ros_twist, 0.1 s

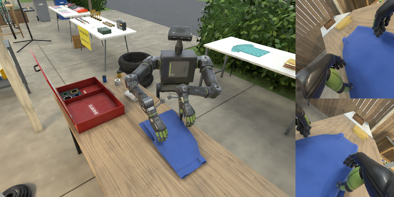R 665 -191 59, -2 6 -100, 83 55 1, 60, tips 15 9 124, 21 84 126, 4 84 126, -13 85 122, -27 87 109. L 559 -23 59, 6 -4 -100, -92 -40 -4, 60, tips 15 -9 125, 21 -84 126, 4 -84 125, -13 -84 122, -27 -87 109. Base. Camera 1442 -298 890, -81 3 -58, 3 100 0

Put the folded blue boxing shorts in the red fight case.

right_twist: {linear: {x: 0.001, y: -0.026, z: -0.040}, angular: {x: 0.02, y: 0.01, z: 0.10}}
right_gripper: {position: 0.060}
right_thumb: {thumb_x: 0.000, thumb_y: 0.000, thumb_z: 0.000}
right_index: {index_x: 0.000, index_y: 0.000, index_z: 0.000}
right_middle: {middle_x: 0.000, middle_y: 0.000, middle_z: 0.000}
right_ring: {ring_x: 0.000, ring_y: 0.000, ring_z: 0.000}
right_little: {little_x: 0.000, little_y: 0.000, little_z: 0.000}
left_twist: {linear: {x: 0.022, y: -0.055, z: -0.037}, angular: {x: -0.02, y: 0.01, z: 0.11}}
left_gripper: {position: 0.060}
left_thumb: {thumb_x: 0.000, thumb_y: 0.000, thumb_z: 0.000}
left_index: {index_x: 0.000, index_y: 0.000, index_z: 0.000}
left_middle: {middle_x: 0.000, middle_y: 0.000, middle_z: 0.000}
left_ring: {ring_x: 0.000, ring_y: 0.000, ring_z: 0.000}
left_little: {little_x: 0.000, little_y: 0.000, little_z: 0.000}
cmd_vel: {linear: {x: 0.000, y: 0.000}, angular: {z: 0.00}}
